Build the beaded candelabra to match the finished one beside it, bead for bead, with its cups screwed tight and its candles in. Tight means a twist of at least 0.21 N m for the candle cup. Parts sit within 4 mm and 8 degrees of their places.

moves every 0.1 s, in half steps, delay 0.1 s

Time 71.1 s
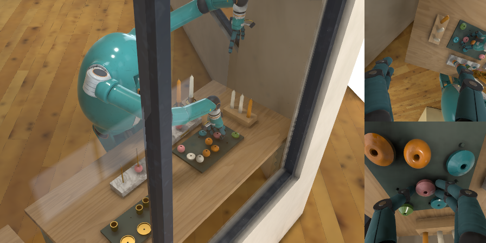C542 R548855612516598513436500577039t500472646i512528647m488527647e482781559 L570765684500600500456500410126t500575645i512426647m488426647e531740738

Rt500505500i500495500m500495500
Rt500501500i500499500m500495500
Rt500503499i500499499m500499499
Rt500506498i500496499m500497499
Rt500509497i500494498m500495498
Rt500507498i500495499m500496499
Rm500495499
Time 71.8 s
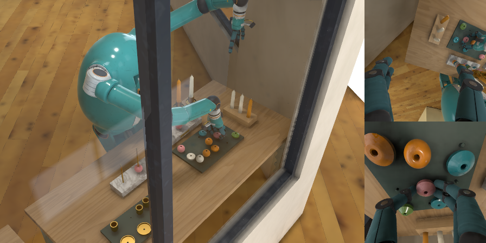C542 R548855612516598513436500577033t500475645i512525646m488524647e482781559 L570765684500600500456500410126t500575645i512426647m488426647e531740738

Ri500495499
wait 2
R500496500
R500490500
R500480500
R500470500
R500462500e503472492
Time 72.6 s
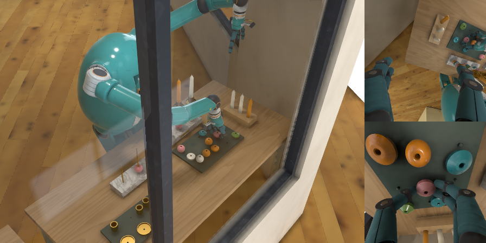C542 R548853612516598513436500577032t500475645i512525646m488524647e482780558 L570765684500600500456500410126t500575645i512426647m488426647e531740738

R499458497
R492458493500498500500
R485460487500496500500
R477464475500494500500
R468466464500492500500
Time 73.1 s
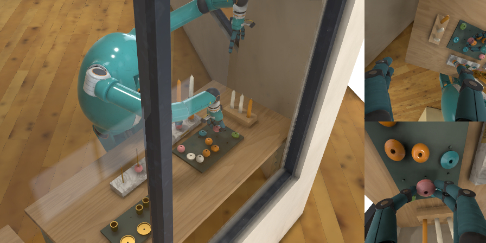C542 R546842611516598513435501576032t500475645i512525646m488524647e481773554 L570765684500600500456500410126t500575645i512426647m488426647e531740738

R458468454500490500500
R453470451501488503500
R450470449501488503500
R450470449500488500500e453474446
R450470447500488500500
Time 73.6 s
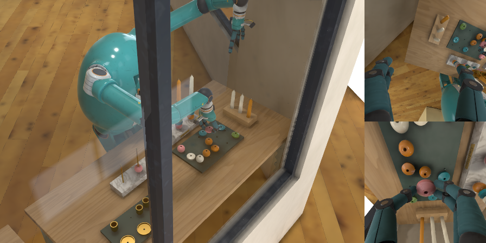C542 R535833599515598515428500569032t500475645i512525646m488524647e471768539 L570765684500600500456500410126t500575645i512426647m488426647e531740738

R452470448499488502500i500494499m500494499
R451472450499488502500
R454468449500490500500t500507498m500494498
R450468447499490502500
R447470450499488502500
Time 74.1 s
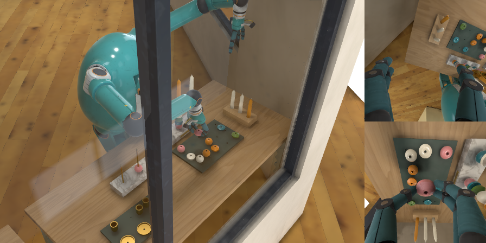C542 R521824584514598516421501561032t500475645i512525647m488523647e457761526 L570765684500600500456500410126t500575645i512426647m488426647e531740738

R449472451502488501500
R446474452502488501500
R441476461499486502500e437474474
R437480473499484502500
R434484482500482500500
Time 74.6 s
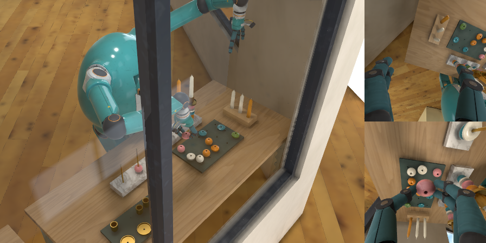C542 R506817572511598518414500551032t500475645i512525647m488523646e439755518 L570765684500600500456500410126t500575645i512426647m488426647e531740738

R430490489500482500500
R426492494499482502500
R425490498499480502500
R425490498499480502500i500494498
R429492497502480501500
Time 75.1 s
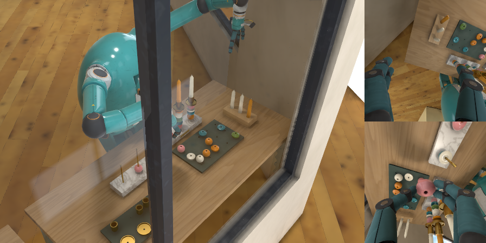C542 R486813569508598519406501535032t500475645i512525647m488523646e422751514 L570765684500600500456500410126t500575645i512426647m488426647e531740738

R437496498502482501500t500508498i500493498
R450500498499486502500
R465506499499492502500
R478510501500494500500
R489512501
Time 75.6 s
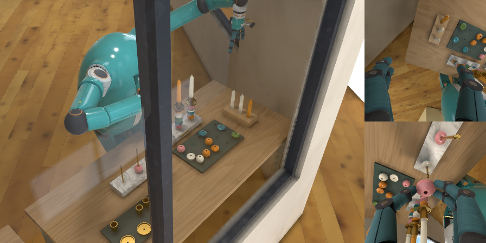C542 R471813568505598520402500521032t500475645i512525646m488523646e407747514 L570765684500600500456500410126t500575645i512426647m488426647e531740738

R497510501
hold
hold
hold
R501506496
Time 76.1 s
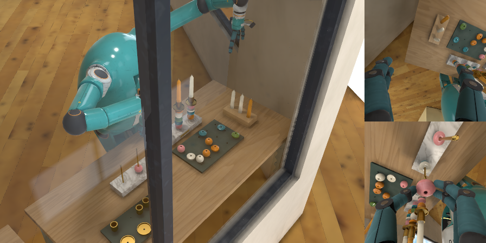C542 R469815569504598520402500520032t500475645i512525646m488523646e407747514 L570765684500600500456500410126t500575645i512426647m488426647e531740738

R502514494
R501518496
R501518496
R501512498
hold
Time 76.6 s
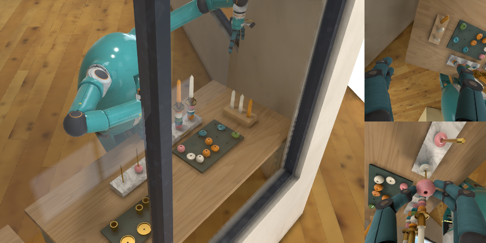C542 R470819567504598520402500520032t500475645i512525646m488523646e407749513 L570765684500600500456500410126t500575645i512426647m488426647e531740738

hold
hold
R500502500
R500506500
R500508500
R500510500
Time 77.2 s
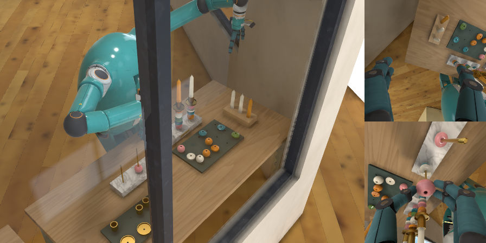C542 R470820568504598520402500520032t500475645i512525646m488523646e407749513 L570765684500600500456500410126t500575645i512426647m488426647e531740738

R500512500
R501512498
R501512498
R501510498
R501512498
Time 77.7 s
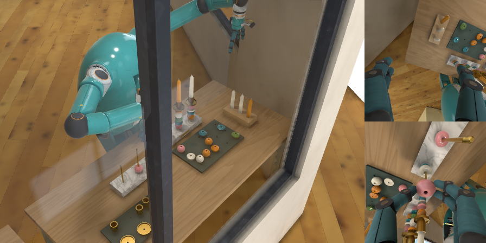C542 R470823568504598521402500520032t500475645i512525646m488523646e408751513 L570765684500600500456500410126t500575645i512426647m488426647e531740738

R501512498
R501512498
R501512498
R501512498
R501510498
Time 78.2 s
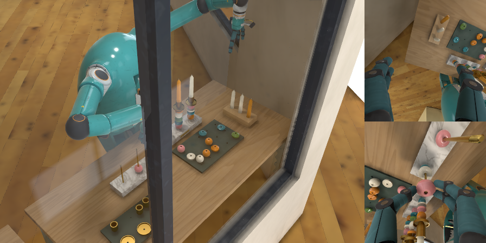C542 R470826568504598521402500520032t500475645i512525646m488523646e408753513 L570765684500600500456500410126t500575645i512426647m488426647e531740738

R501510498
R501510498
R499512497
R499512497
R500512500
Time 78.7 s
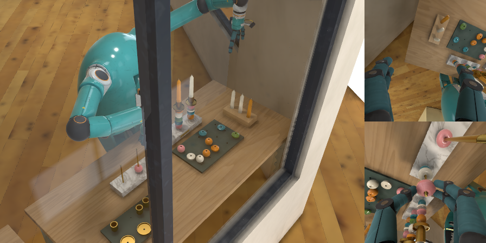C542 R470829568504598520402500520032t500475645i512525646m488523646e409754513 L570765684500600500456500410126t500575645i512426647m488426647e531740738

R500512500
R500510500
R500510500
R500510500
R501510498
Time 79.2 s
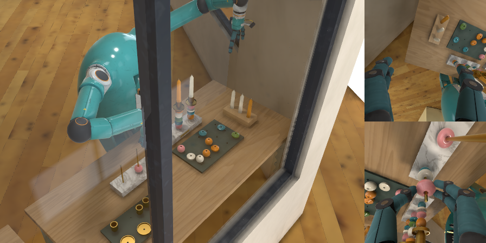C542 R470832568504598520402500520032t500475645i512525646m488523646e409756512 L570765684500600500456500410126t500575645i512426647m488426647e531740738

R500510500
R500510500
R500510500
R500512500
R500512500
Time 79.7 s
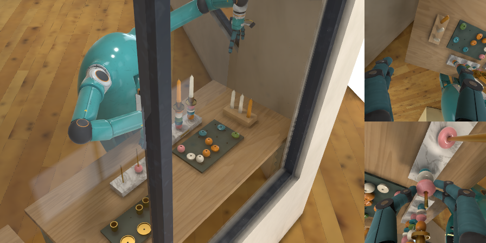C542 R470834568504598520402500520032t500475645i512525646m488523646e410757512 L570765684500600500456500410126t500575645i512426647m488426647e531740738

R500510500
R500510500
R500510500
R500508500
hold
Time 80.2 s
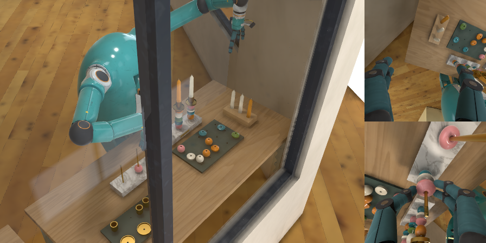C542 R470837568504598520402500520032t500475645i512525646m488523646e411759512 L570765684500600500456500410126t500575645i512426647m488426647e531740738

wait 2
Rt500504499i500497500m500497500
Rt500501500i500499500m500499500
Rt500498500i500501500m500502500
Rt500497500i500503500m500503500
Rt500496500i500504500m500504500
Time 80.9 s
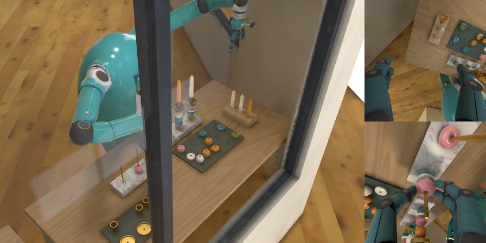C542 R470838568504598520402500520034t500474646i512526647m488524646e411759512 L570765684500600500456500410126t500575645i512426647m488426647e531740738

Rm500504500
Rt500497500
Rm500502500
hold
Rt500499500m500501500
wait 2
R500492500
R500484500
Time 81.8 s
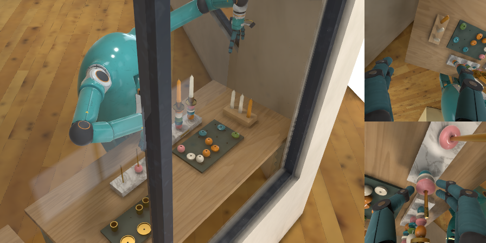C542 R470838568504598520402500520043t500469646i512530647m488530646e411759512 L570765684500600500456500410126t500575645i512426647m488426647e531740738

R498470499
R499456497
R500442500
R504434501
R512442502502502501500
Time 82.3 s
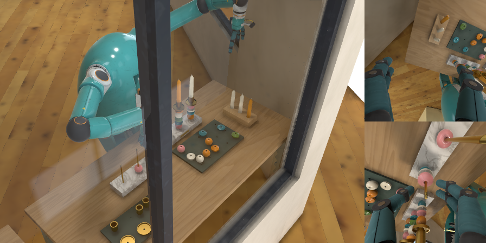C542 R470828568505598520402501520044t500469646i512530647m488530646e408754513 L570765684500600500456500410126t500575645i512426647m488426647e531740738

R523456501502506501500
R542474501502510501500
R558490503500512500500
R571504503500516500500
R577512503502518501500
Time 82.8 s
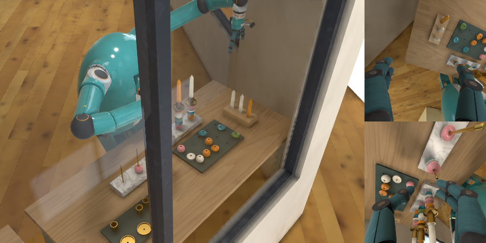C542 R479817569506598521404500526044t500469646i512530647m488530646e415753513 L570765684500600500456500410126t500575645i512426647m488426647e531740738

R577516503503516499500e563520507
R577514505501516498500
R578514507501518498500
R578514507501518498500
R575518510501518498500
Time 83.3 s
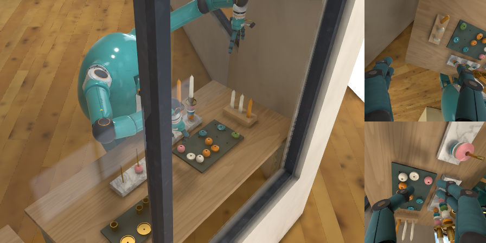C542 R500821570509597521409500542044t500469646i512530647m488530646e433759515 L570765684500600500456500410126t500575645i512426647m488426647e531740738

R571522514501518498500
R569526521501518498500
R567530527501518496500
R564534528501518496500
R560536529503516499500e550520534
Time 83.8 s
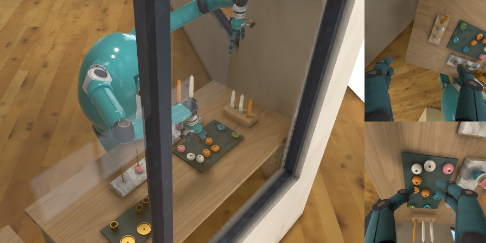C542 R520828574514597520418500557044t500469646i512530647m488530646e449766522 L570765684500600500456500410126t500575645i512426647m488426647e531740738

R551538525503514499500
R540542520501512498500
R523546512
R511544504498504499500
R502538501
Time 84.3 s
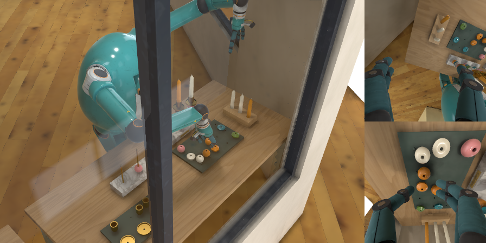C542 R532839581516597520425499566044t500469646i512530647m488530646e460773530 L570765684500600500456500410126t500575645i512426647m488426647e531740738

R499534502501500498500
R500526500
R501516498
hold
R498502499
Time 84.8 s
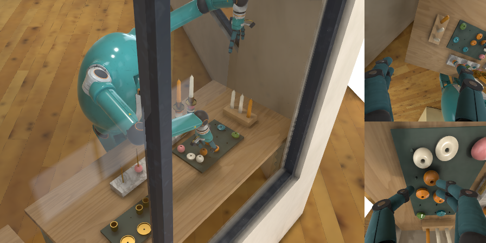C542 R533847581517597520425500567044t500469646i512530647m488530646e460777531 L570765684500600500456500410126t500575645i512426647m488426647e531740738

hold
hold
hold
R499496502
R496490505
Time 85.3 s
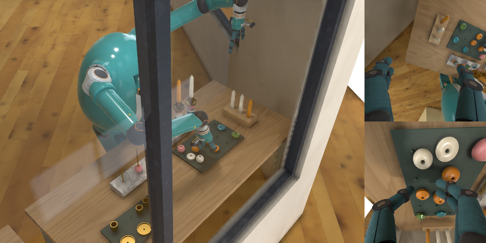C542 R533847580517597520425500567044t500469646i512530647m488530646e460777531 L570765684500600500456500410126t500575645i512426647m488426647e531740738

R489484509
R481482513
R476486515
R471492518
R469498517
